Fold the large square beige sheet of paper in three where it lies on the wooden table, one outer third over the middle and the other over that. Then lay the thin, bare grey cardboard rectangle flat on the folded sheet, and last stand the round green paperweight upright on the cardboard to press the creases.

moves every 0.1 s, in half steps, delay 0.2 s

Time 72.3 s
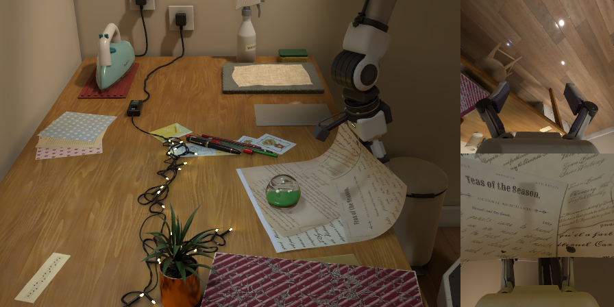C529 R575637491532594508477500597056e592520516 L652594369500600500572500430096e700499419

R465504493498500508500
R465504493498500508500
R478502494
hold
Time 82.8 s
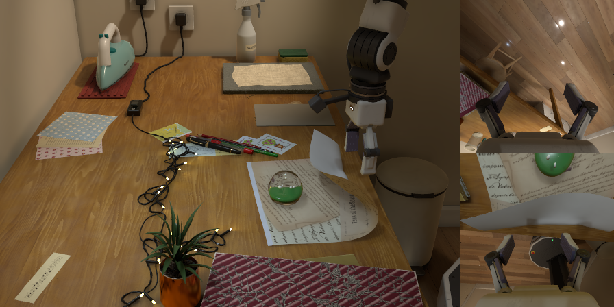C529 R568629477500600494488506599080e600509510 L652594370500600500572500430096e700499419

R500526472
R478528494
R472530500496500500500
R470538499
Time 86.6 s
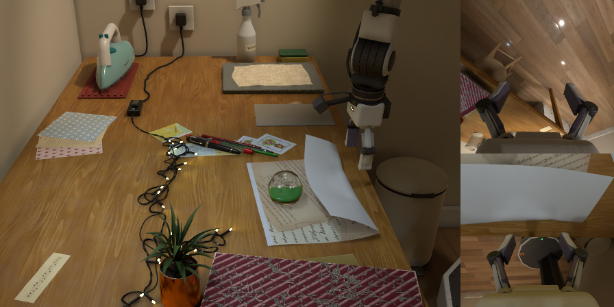C529 R569637506499600508489492599080e590510525 L652594370500600500572500430096e700499419

hold
hold
hold
R483522502
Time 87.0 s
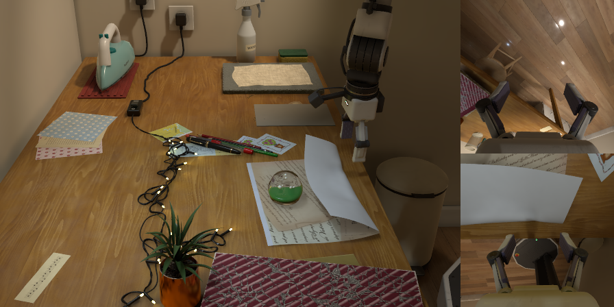C529 R568637511499599511489489599080e589510528 L652594369500600500572500430096e700499419

R468544500499500502500
R465548500
R473534498
R482522499
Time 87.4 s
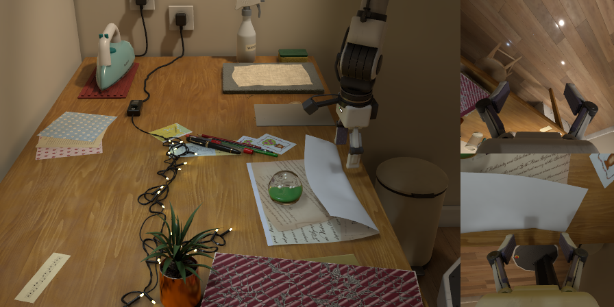C529 R563644510499599511489489599080e587517527 L652594370500600500572500430096e700499419

R485518498
R487522499
R487524499497500501500
R491524499488500497500
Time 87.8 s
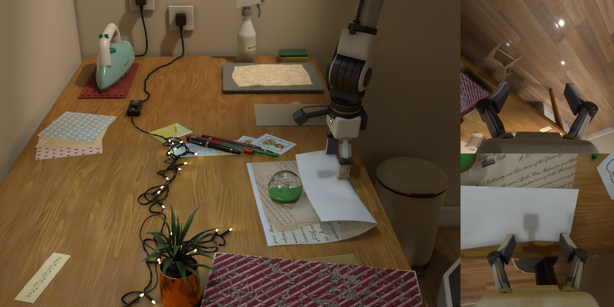C529 R560649510499599510489489599080e586522526 L652594370500600500572500430096e700499419

R495518501479500497500
R498510503482500499500
R502506504490502501500
R502504501497502501500
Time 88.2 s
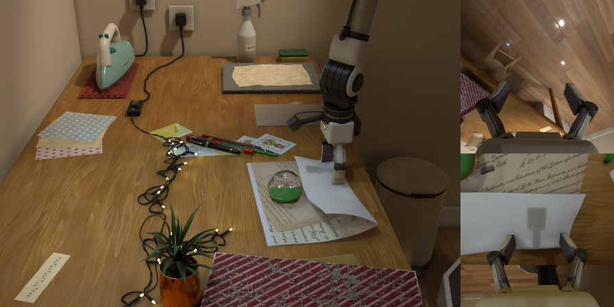C529 R558651510500600501488499599081e584525530 L652594370500600500572500430096e700499419

R502502501
hold
hold
hold
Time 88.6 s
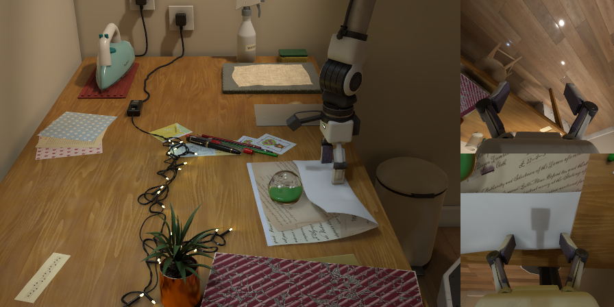C529 R558651510500600500489500599081e583525530 L652594370500600500572500430096e700499419

R503488502
R506472501
R512446503
R513426498499500502504
R496424479500500504500
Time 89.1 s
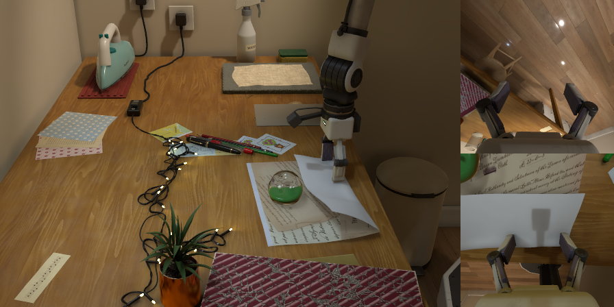C529 R559647510500600500489500599080e584521532 L651594370500600500572500430096e700499419

R474436454499500509507
R457450435500500512500
R449456428499500513500
R433472428499500513500
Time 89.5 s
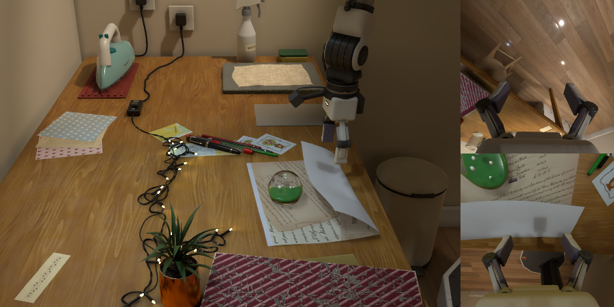C529 R555635503496600499489500599088e587512530 L652594370500600500572500430096e700499419

R415492431498500515504
R402506430498500515500
R403512432496500514500
R437508454
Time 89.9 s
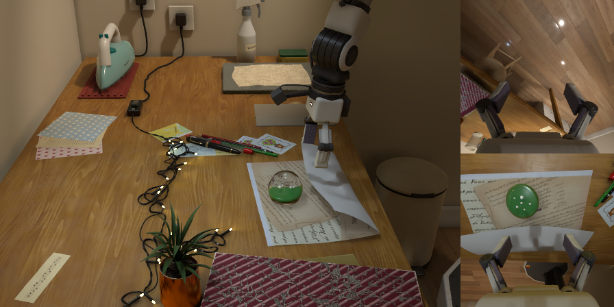C529 R540633490487599499489500599092e589519522 L652594370500600500572500430096e700499419

R473502479499500506500
hold
hold
L503498502
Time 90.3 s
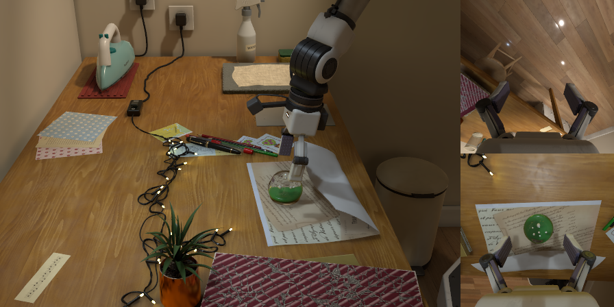C529 R532634484483599498489500599092e589526518 L652594370500600500572500430096e700498419

hold
R502504501
R504524505
R505544508
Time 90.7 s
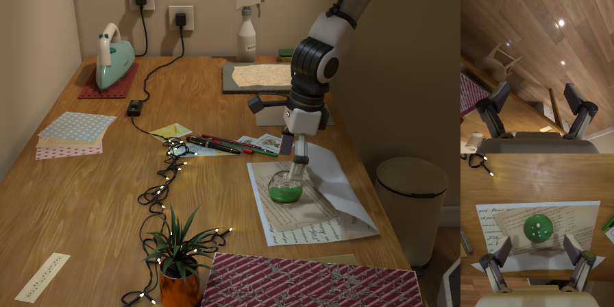C529 R531634484483599498489500599092e589526518 L652594370500600500572500430096e700499419

R503554506
R499548502
R497544501
R496540500
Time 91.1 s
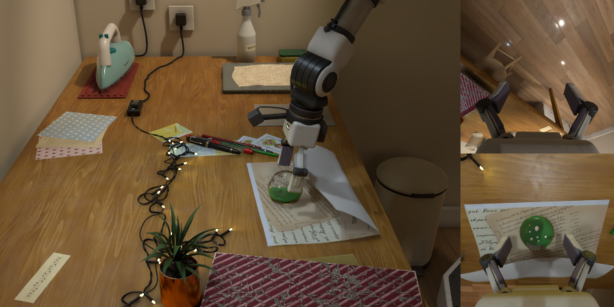C529 R531644485483599499489500599092e589534517 L652594370500600500572500430096e700499419

R499528502
hold
hold
R502496501499500502460
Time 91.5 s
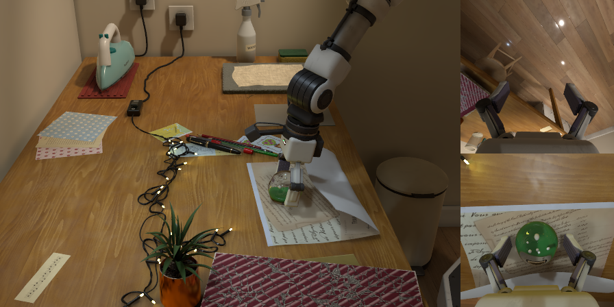C529 R530649484483599498489500599092e589540517 L652594370500600500572500430096e700499419

R502496501500500500460
R502498501500500500460
hold
hold
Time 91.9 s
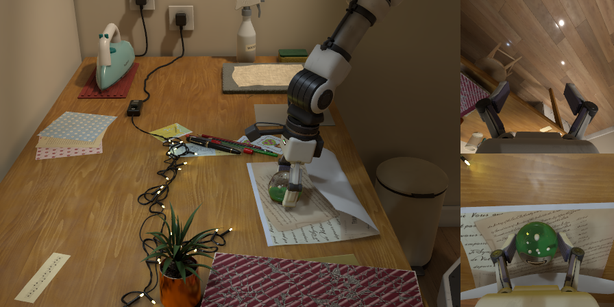C529 R530649484483599498489500599069e589541517 L652594370500600500572500430096e700499419

hold
R503498502
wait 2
R512470503
R521440503
R527414502
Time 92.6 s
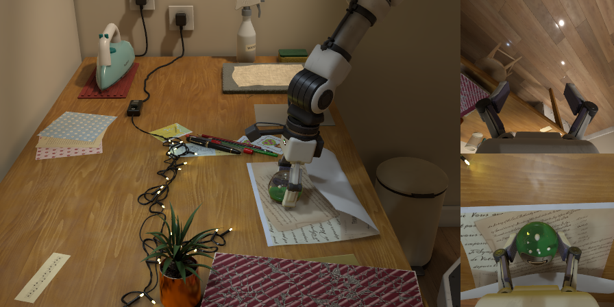C529 R531648485483599499489500599068e589539517 L652594370500600500572500430096e700499419

R532410509
R534430536500502500500
R534454569
R535474590501504498500
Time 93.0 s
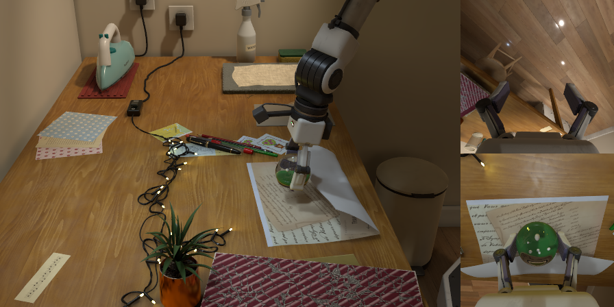C529 R535635486482598498489500599068e589522520 L652594370500600500572500430096e700498419

R536478596
R536476596500504500500
R539476595502504501500
R538476597502504501500
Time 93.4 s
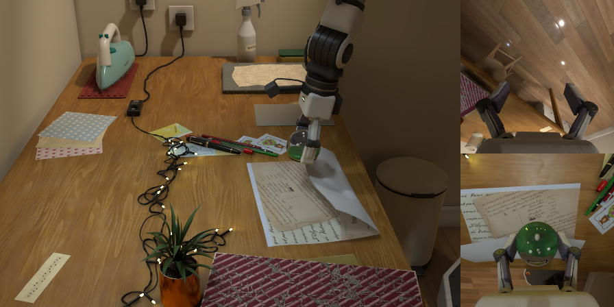C529 R542631501483599498491501600068e586511533 L651594370500600500572500430096e700499419

R538478597503504499500
R536490596501504498500
R536502596501504498500
R536512596502504501500
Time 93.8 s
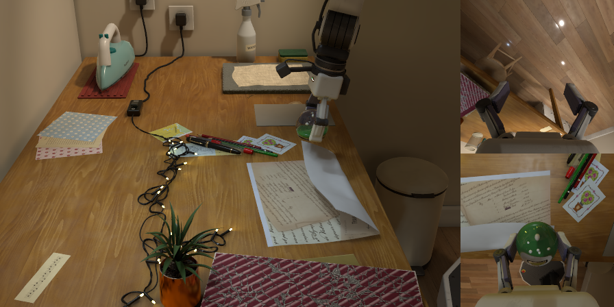C529 R548628519483598498493501600068e583505553 L652594370500600500572500430096e700499419

R536512596502504501500
R535512595502504501500
R535512595502504501500
R535514595502504501500
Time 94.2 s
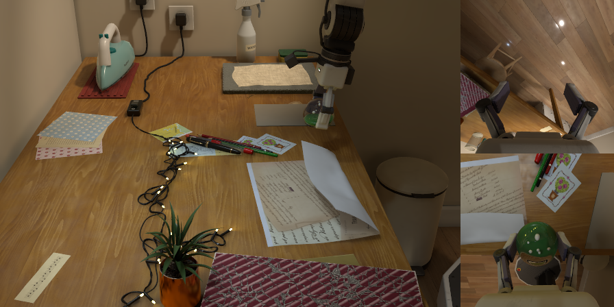C529 R554630537483598499496501600068e582509577 L651594370500600500572500430096e700499419

R532516591502504501500
R515530562500504500500
R497544528
R485554505
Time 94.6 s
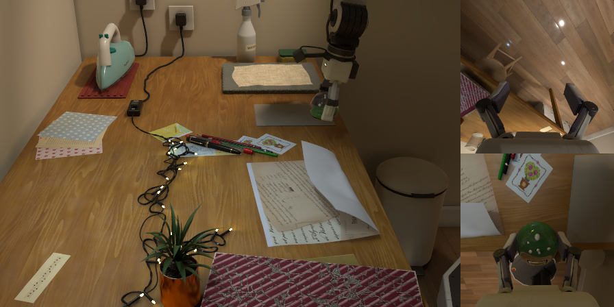C529 R560634553483598499498501600068e586523606 L652594370500600500572500430096e700499419

R486552496
R491540499
R498524503
R502514504
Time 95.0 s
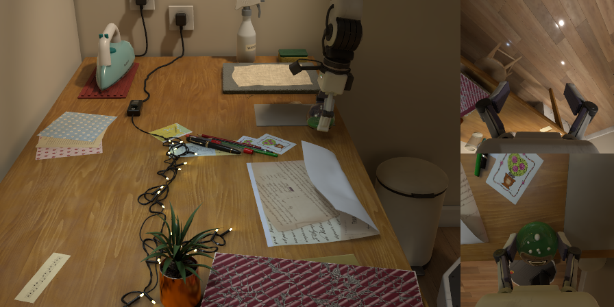C529 R557645555483599500499500600068e581523591 L651594369500600500572500430096e700499419

R504510500
R503506499
R503500499
hold
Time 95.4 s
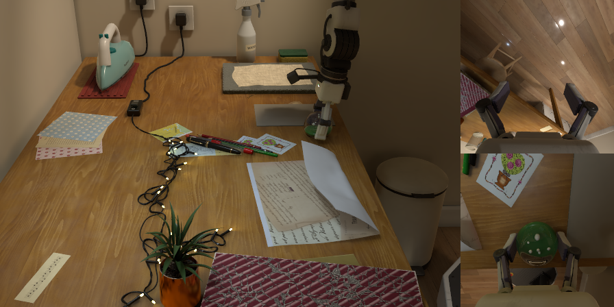C529 R557649555483598499499500600068e579524587 L652593370500600500572500430096e700499419

R503496502500500500500
hold
R504496500
R503498499500500500524
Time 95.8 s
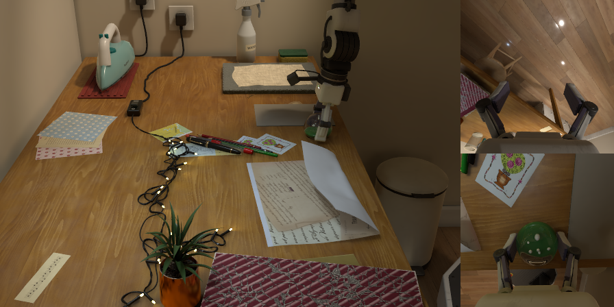C529 R557649555483599500499500600068e579524587 L652594370500600500572500430096e700499419

hold
hold
hold
R503484502
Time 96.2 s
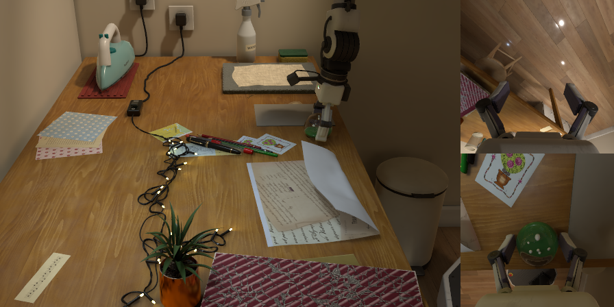C529 R557649555483599500499500600092e579524587 L652594370500600500572500430096e700499419

R506456501
R511432502
R513424501
R513438501
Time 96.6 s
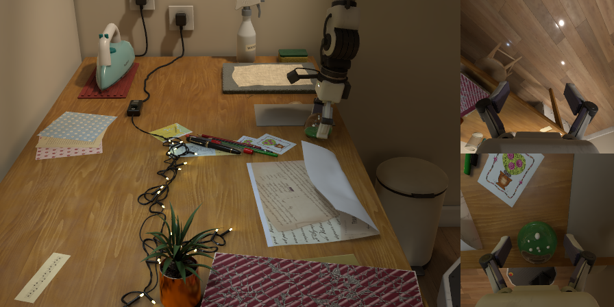C529 R557644555483599500499500600093e582522595 L651594370500600500572500430096e700499419

R509464501
hold
R502498501
hold
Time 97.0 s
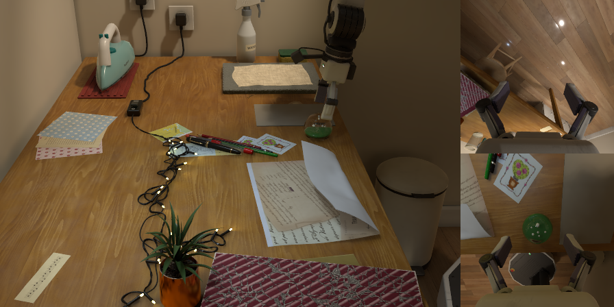C529 R559635555483599499499500600093e586522605 L652594370500600500572500430096e700499419

R505496496500500500492
R512492468499498497500
R521490433501494494484
R527490407502492492500
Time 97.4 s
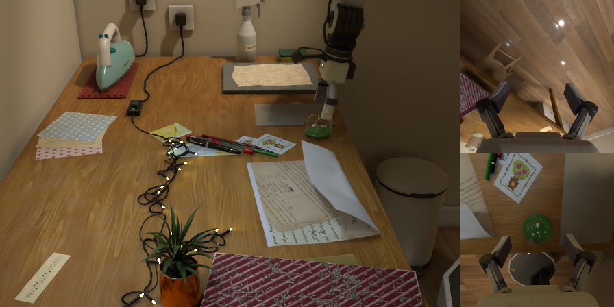C529 R559635554483599500499500600090e585520602 L652594370500600500572500430096e700499419

R529490399501492491491
R528490401499494490500
R528488405499494490492
R527490407499492490500
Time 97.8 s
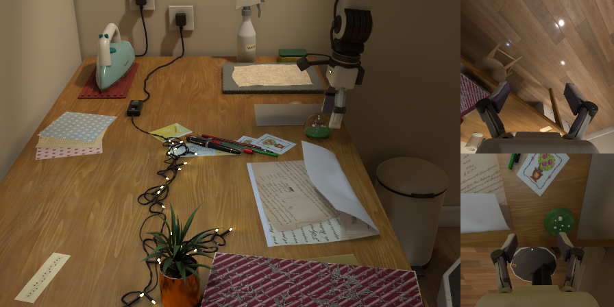C529 R563633535489599500494499600068e581509569 L651594369500600500572500430096e700499419

R526490404499492490496
R519500397498494492500
R511508395499498495497
R505516394499500495500
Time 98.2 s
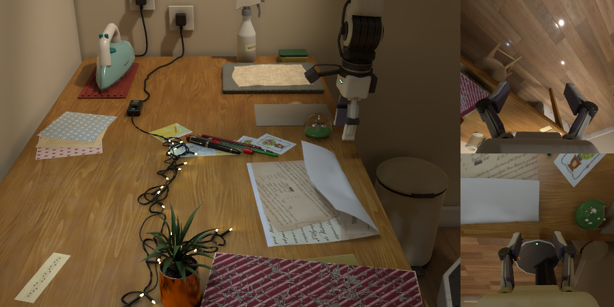C529 R567632517495600501489499599057e586505543 L652594370500600500572500430096e700499419

R504516395499500495496
R505516394497500494500
R502520399
R483540430498500496500
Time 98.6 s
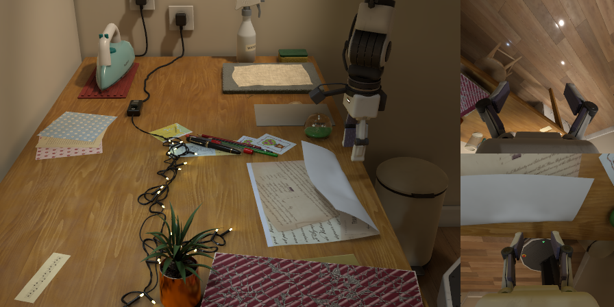C529 R568635499498600502489498599050e593510521 L652594369500600500572500430096e700499419

R465558465
R463560492
R472546500
R487532502497500501500
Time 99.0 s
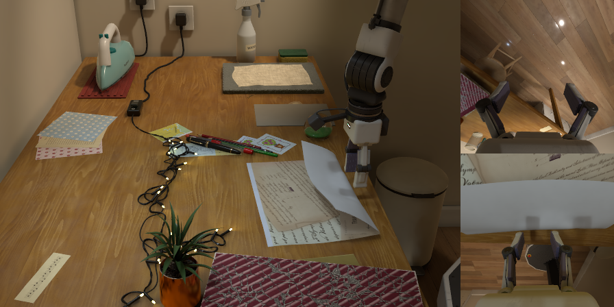C529 R564644487500600501489499599050e593522513 L652594369500600500572500430096e700499419

R495522501
R499514502
hold
hold
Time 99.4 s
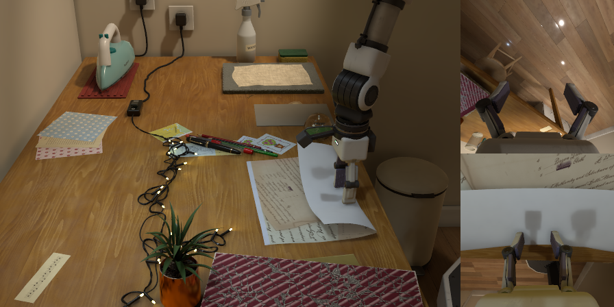C529 R561650487500600500489500599050e592527513 L652594370500600500572500430096e700499419

hold
hold
hold
R516506489500508500500
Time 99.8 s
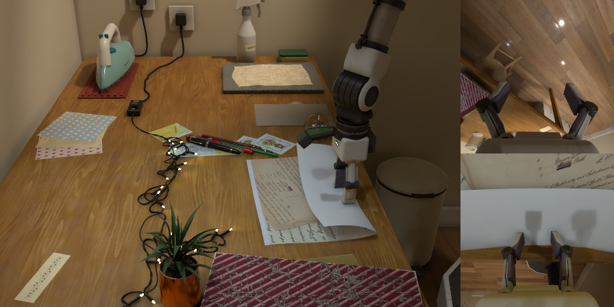C529 R561650487500600500489500599051e592527513 L652594370500600500572500430096e700499419

R531506474500516500500
R544506465500520500500
R545506466500522500500
R535506472500530500500
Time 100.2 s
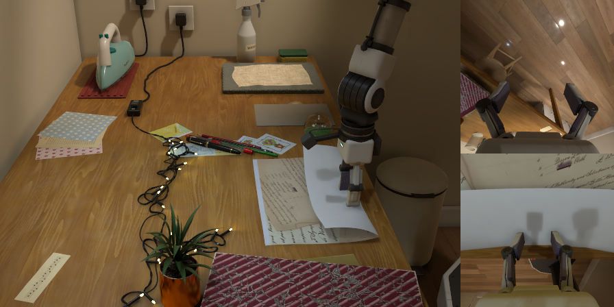C529 R565650483500600500497500600051e595527509 L652594370500600500572500430096e699499419

R522506478498538499500
R511506486498542499500
R507506488500542500500
R503506488500544500500
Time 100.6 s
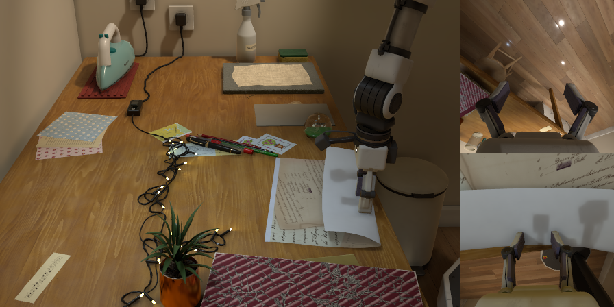C529 R570650479500600500518500598051e598527505 L652594370500600500572500430096e700499419

R500506488500544500500
R496506491498546499500
R495506492500546500500
R494506494500546500500
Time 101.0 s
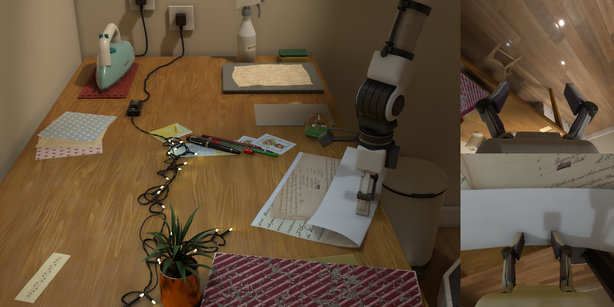C529 R570650476500600500545500589051e599527504 L652594369500600500572500430096e700499419

R493506496500544500500
R493506496500544500500
R491506495500544500500
R490506497500546500500
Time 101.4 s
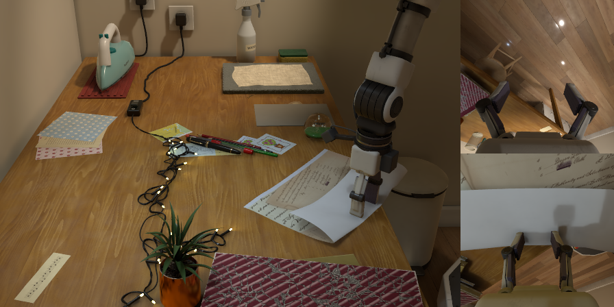C529 R568650475500600500571500571051e599528504 L652594370500600500572500430096e700499419

R492506498500546500500
R491506499500546500500
R491506499500544500500
R488506500500546500500
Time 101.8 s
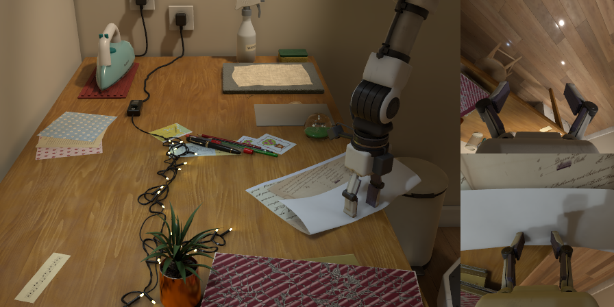C529 R566650474500600500588500548051e599530504 L652594370500600500572500430096e700499419

R490506501500546500500
R490506501500546500500
R490506501500544500500
R489506503500544500500
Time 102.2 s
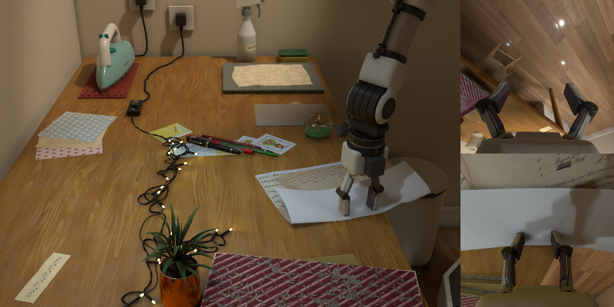C529 R565650473500600500598500521051e598531504 L652594370500600500572500430096e700499419

R489506503502544501500
R490506506502546501500
R490506506500546500500
R490506506499546502500
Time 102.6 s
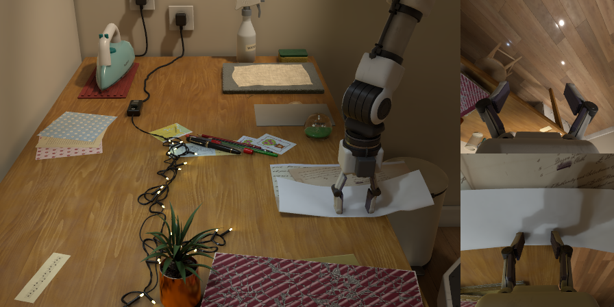C529 R563650473500600500600500497050e598532505 L652594370500600500572500430096e700499419

R490506506500544500500
R490506508500546500500
R490506508500544500500
R487506511502542501500
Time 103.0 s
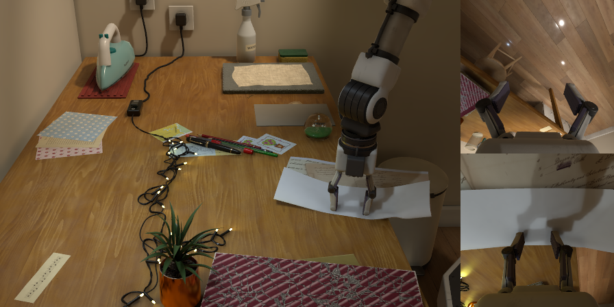C529 R561650474500600500595500469051e597532506 L652594370500600500572500430096e700499419

R483506513502540501500
R479506516500538500500
R476506516500536500500
R476506516502536501500
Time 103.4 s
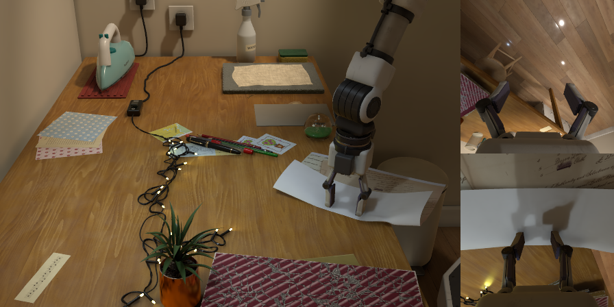C529 R558650475500600500584500445051e595533507 L652594369500600500572500430096e700499419

R478506517502536501500
R480506518502536501500
R480506518500536500500
R480506518500536500500
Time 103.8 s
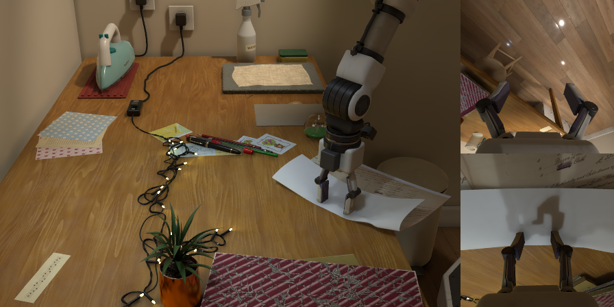C529 R554650478500600500569500428050e594535510 L652594369500600500572500430096e700499419

R480506518502538501500
R482506519502538501500
R481506521502536501500
R482506522500536500500
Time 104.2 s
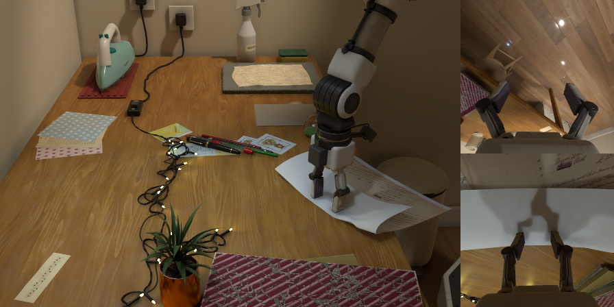C529 R550650481500600500548500412050e592536512 L652594370500600500572500430096e700499419

R481506524502536501500
R481506524502536501500
R482506522502534501500
R488506516502524501500
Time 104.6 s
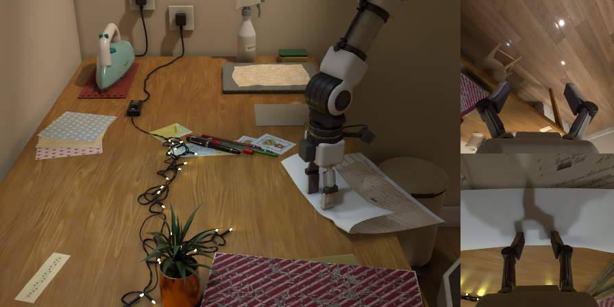C529 R546650484500600500527500404050e590536514 L652594370500600500572500430096e700499419

hold
hold
hold
R501496505
